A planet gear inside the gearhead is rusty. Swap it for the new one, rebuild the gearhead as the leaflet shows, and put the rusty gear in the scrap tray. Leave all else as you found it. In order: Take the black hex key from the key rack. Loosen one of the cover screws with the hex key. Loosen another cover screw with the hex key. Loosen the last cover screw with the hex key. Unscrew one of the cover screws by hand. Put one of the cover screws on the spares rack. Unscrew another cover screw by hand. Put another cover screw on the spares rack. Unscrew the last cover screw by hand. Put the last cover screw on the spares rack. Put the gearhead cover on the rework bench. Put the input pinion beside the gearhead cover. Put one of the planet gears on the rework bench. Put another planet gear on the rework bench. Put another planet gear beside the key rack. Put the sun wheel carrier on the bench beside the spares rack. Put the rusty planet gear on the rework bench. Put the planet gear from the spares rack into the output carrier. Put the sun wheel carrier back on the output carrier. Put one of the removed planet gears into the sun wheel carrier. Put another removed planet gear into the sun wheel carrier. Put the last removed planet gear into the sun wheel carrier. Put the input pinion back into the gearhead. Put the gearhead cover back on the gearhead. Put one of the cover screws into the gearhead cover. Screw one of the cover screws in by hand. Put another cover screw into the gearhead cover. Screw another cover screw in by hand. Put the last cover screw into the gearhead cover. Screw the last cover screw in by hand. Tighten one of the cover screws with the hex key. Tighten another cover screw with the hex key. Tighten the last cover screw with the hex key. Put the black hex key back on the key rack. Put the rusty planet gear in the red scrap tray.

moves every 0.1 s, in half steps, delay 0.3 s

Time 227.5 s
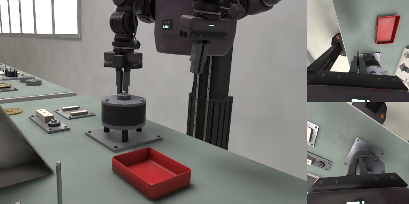C513 R477543460500600499596500471009e437444515 L527519418492598516412501452005e606449409

R501498504500422500500
R500498503500422500500
R500498503500422500500
R500498503500422500500
R500498503500422500500
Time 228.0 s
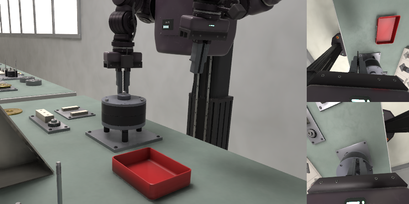C513 R478543460502600499586499550009e439439515 L527519418492598516412501452005e606449409

R500498503500422500500
R500498503500422500500
R500498503498422501500
R500498503498422501500
R500498503500422500500
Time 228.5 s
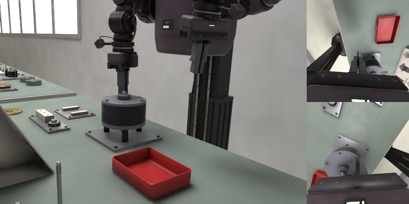C513 R478543460502600501529499596009e442434514 L527518418492598516412501452005e606449409

R500498503500438500500
R500498503500468500500
hold
hold
R500498503500500500500
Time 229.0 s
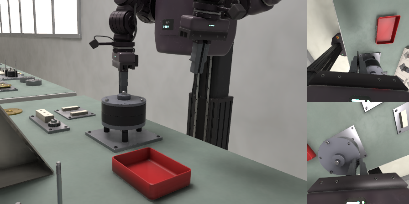C513 R478543460501600501465499594009e447429514 L527518418492598516412501452005e606449409

hold
hold
hold
R500496503
hold
R500498503
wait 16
R500498503500500500508
hold
hold
hold
hold
hold
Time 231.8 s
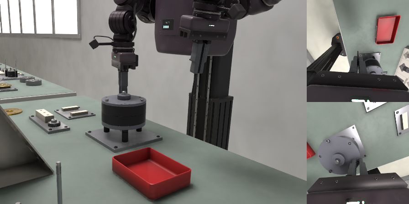C513 R478543460502600502463499593011e447429513 L527518418492598516412501452005e606449409

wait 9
R500500503498500501500
hold
R501498504498500501500
hold
R500498503498500501500
hold
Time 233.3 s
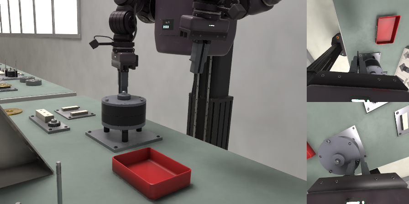C513 R478543460501600501463499593017e447429513 L527518418492598516412501452005e606449409

hold
R501500502500504500500
R501500502500526500500
R500498503500548500500
R500498503500560500500
R500500503500562500500
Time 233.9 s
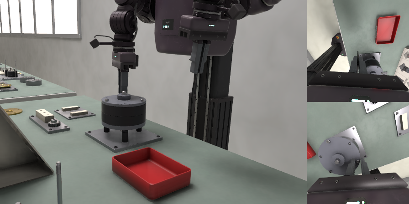C513 R478543460500600500465500594017e447429513 L527518418492598516412501452005e606449409

R501500504500560500500
R502498503498560501500
R500498503498560501500
R500498503500560500500
R500500503500560500500
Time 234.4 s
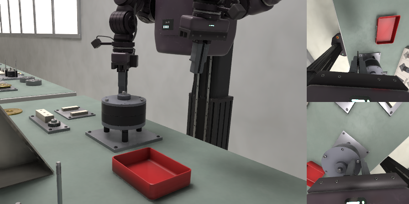C513 R478543460500600501511499599017e443433514 L527518418492598516412501452005e606449409

R500500503500560500500
R500498503500562500500
R501498502500562500500
R501500504500560500500
R501498504500560500500
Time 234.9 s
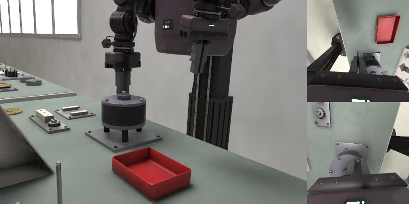C513 R477543460500600500568500573017e440438514 L527518418492598516412501452005e606449409

R501498504500560500500
R500500503500560500500
R501500502500560500500
R500498503498560501500
R500498503498560501500
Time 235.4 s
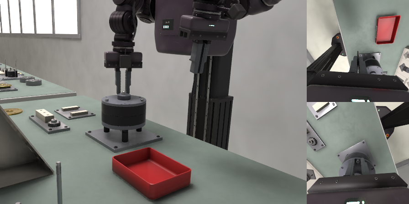C513 R477543460501600500597499523017e437443515 L527518418492598516412501452005e606449409

R500500503500560500500
R500500503500560500500
R500498503500560500500
R500498503500560500500
R501500504500560500500
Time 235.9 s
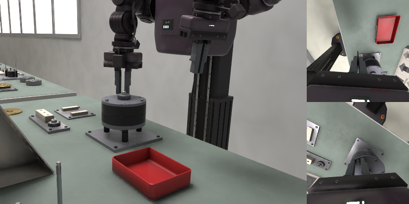C513 R477543460500600500594499466017e435448515 L527518418492598516412501452005e606449409

R502500503500562500500
R502498503500562500500
R501498502500556500500
R500500503500534500500
hold
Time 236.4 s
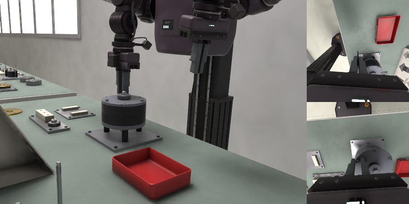C513 R477543460500600500565500424017e434452516 L527518418492598516412501452005e606449409

R500498503
hold
R500498503500500500500
hold
hold
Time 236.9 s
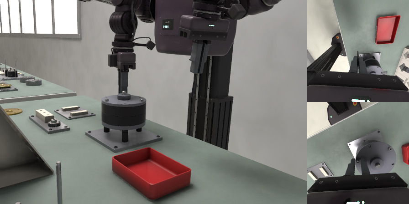C513 R477543460500600500537500407017e433454516 L527518418492598516412501452005e606449409

R501498504500500500495
hold
R501500502500500500495
hold
R500500503500500500497
hold
R501498504500500500496
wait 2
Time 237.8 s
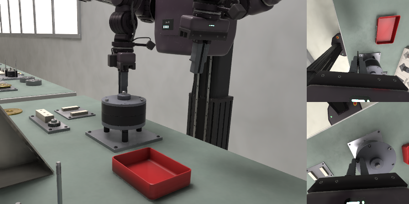C513 R477543460500600500536500407012e434454515 L527518418492598516412501452005e606449409

R500498503500500500497
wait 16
R500498503498482501500
R501498502498450501500
R501498502500428500500
R501498502500422500500
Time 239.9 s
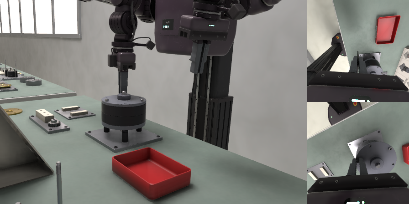C513 R477543460501600501536500407009e434454515 L527518418492598516412501452005e606449409

R501498504500422500500
R501498504499422498500
R501498504499422498500
R501498504500422500500
R501498504498422501500
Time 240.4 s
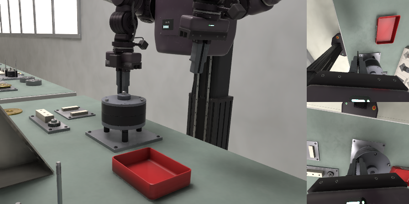C513 R477543460500600500584500446009e435451515 L527518418492598516412501452005e606449409

R501498504500422500500
R501498504500422500500
R501498504500422500500
R501498502500422500500
R501498502500422500500
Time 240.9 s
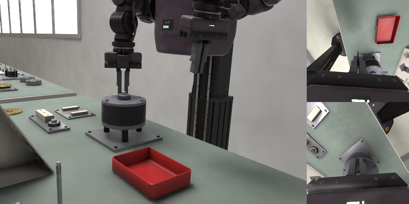C513 R477543460500600500599500517009e436446515 L527519418492598516412501452005e606449409

R501498502499422498500
R500498503499422498500
R500498503500422500500
R500498503500422500500
R500498503500422500500
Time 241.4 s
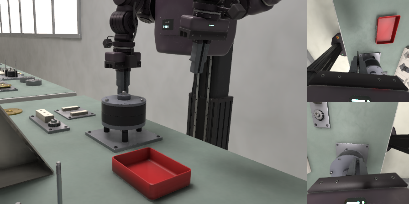C513 R478543460500600500567500575009e438442515 L527518418492598516412501452005e606449409

R500498503498422501500
R500498503498420501500
R500498503500440500500
R500498503500472500500
hold
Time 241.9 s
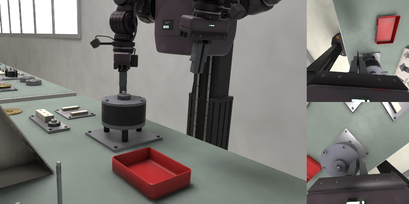C513 R478543460500600500490500600009e441436514 L527518418492598516412501452005e606449409

hold
R500498503500500500500
hold
hold
R500496503
hold
R500498503
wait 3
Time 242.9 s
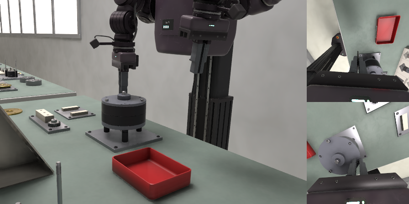C513 R478543460500600500463500593009e442434514 L527519418492598516412501452005e606449409

hold
hold
hold
hold
hold
hold
hold
hold
hold
hold
hold
hold
hold
R500498503500500500508
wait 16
R501500504500512500500
R501500504500536500500
R500498503500554500500
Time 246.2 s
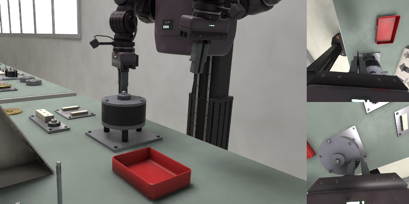C513 R478543460500600501463500593017e442434514 L527518418492598516412501452005e606449409

R498498501500560500500
R501500502498560501500
R500500503498560501500
R501498504500560500500
R500498503500562500500
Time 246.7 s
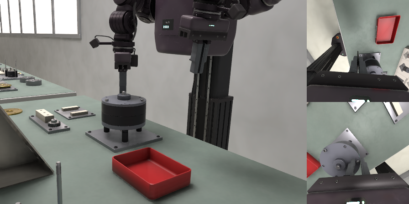C513 R478542460501600501492499600017e440437514 L527518418492598516412501452005e606449409

R500498503500562500500
R502500503500560500500
R502500503500560500500
R501498502500560500500
R500498503500560500500
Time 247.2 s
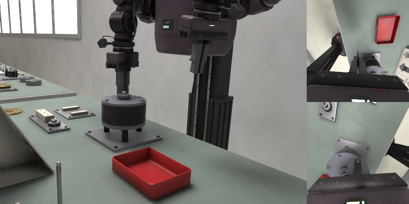C513 R478543460500600500548500587017e438442515 L527518418492598516412501452005e606449409

R500500503500560500500
R498500504500560500500
R500498503500560500500
R501498504500560500500
R501498504498560501500
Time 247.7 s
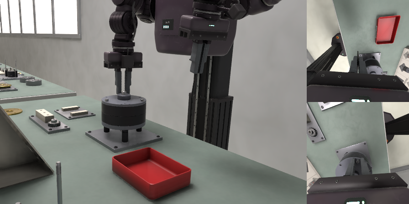C513 R478543460501600500591499542017e436447515 L527518418492598516412501452005e606449409

R501500504498560501500
R501500502500562500500
R501498502502562499500
R501498502500560500500
R500500503500560500500
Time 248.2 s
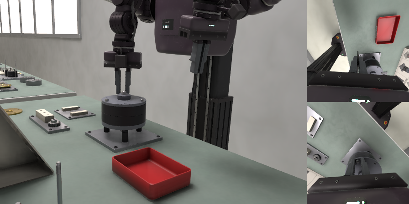C513 R477543460500600500599499485017e434451516 L527518418492598516412501452005e606449409

R500500503500560500500
R498498504501560502500
R501498504501560502500
R502498503500560500500
R500500503500550500500
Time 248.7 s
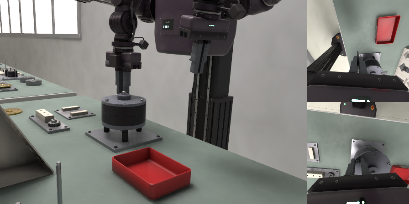C513 R477543460501600500574499433017e433455516 L527518418492598516412501452005e606449409

hold
R500498503500506500500
R501498502
hold
hold
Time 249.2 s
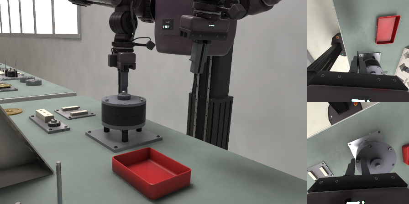C513 R477543460500600500537500407017e433458516 L527518418492598516412501452005e606449409

hold
hold
R500498503498500501495
hold
R500498503500500500495
hold
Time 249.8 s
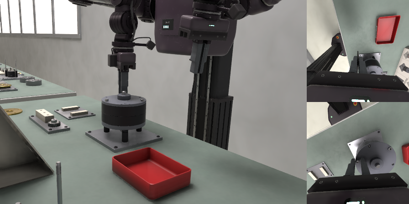C513 R477543460500600500537500407017e433458515 L527518418492598516412501452005e606449409

R501500504500500500496
hold
hold
R500498503499500498497
hold
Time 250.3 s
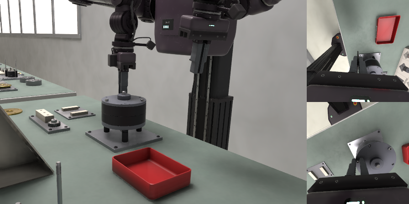C513 R477543460500600500537500407012e433458515 L527518418492598516412501452005e606449409

hold
hold
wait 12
R500498503498484501500
R500498503498454501500
R500498503500430500500
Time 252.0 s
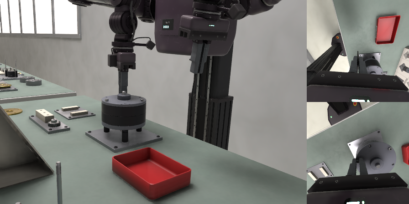C513 R477543460501600500537500407009e433459516 L527518418492598516412501452005e606449409

R501498502500422500500
R501498502500422500500
R501498502500422500500
R501498502498422501500
R501498504497422500500
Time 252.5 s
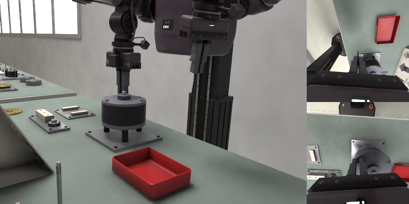C513 R477543460501600500574500433009e433456516 L527518418492598516412501452005e606449409

R501498504499422498500
R501498504500422500500
R501498504500422500500
R501498504500422500500
R501498504500422500500
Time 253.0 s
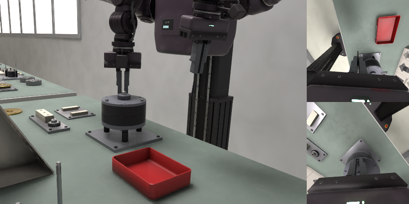C513 R477543460501600500600499509009e434452516 L527519418492598516412501452005e606449409

R501498504500422500500
R501498504500422500500
R501498504500422500500
R501498502500422500500
R501498502500422500500
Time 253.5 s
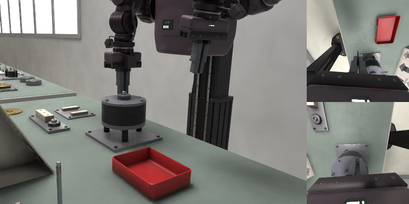C513 R478543460500600500573500569009e435448515 L527519418492598516412501452005e606449409

R501498502499422498500
R500498503499422498500
R500498503500422500500
R500498503500436500500
R501498504500468500500
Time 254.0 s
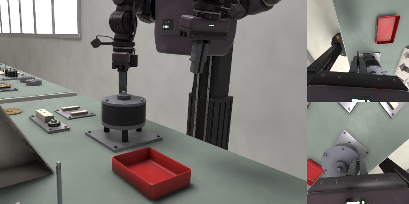C513 R478543460501600500499500600009e437443515 L527518418492598516412501452005e606449409

hold
hold
hold
R501498504500500500500
hold
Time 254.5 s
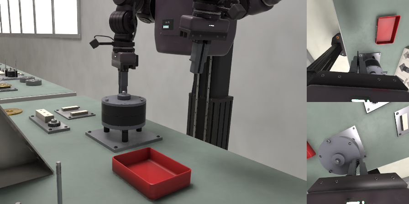C513 R478543460500600501463500593009e439440515 L527519418492598516412501452005e606449409

R501496504
hold
R501498504
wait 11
R500498503
hold
hold
hold
hold
R500498503500500500508
hold
hold
hold
hold
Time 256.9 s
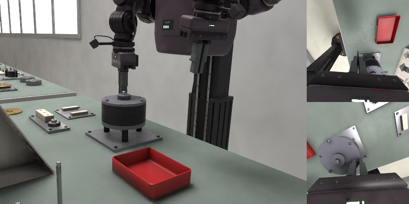C513 R478543460501600501463499593009e439440515 L527518418492598516412501452005e606449409

hold
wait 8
R501500504500514500500
R501500504500538500500
R501498502500556500500
R501498502500560500500
